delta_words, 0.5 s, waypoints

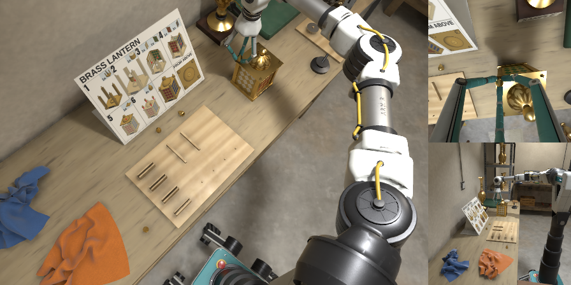R 170 866 685, 0 100 0, 99 1 13, 13, tips 0 -13 199, 11 5 199, -12 7 199. Base. Camera 1808, 8 93 37, 100 -9 0

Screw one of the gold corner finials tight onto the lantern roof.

R right 2 up 1 near 1 tipnear 1 cw 74 close 13t500511496i481495493m518489492 B500500500
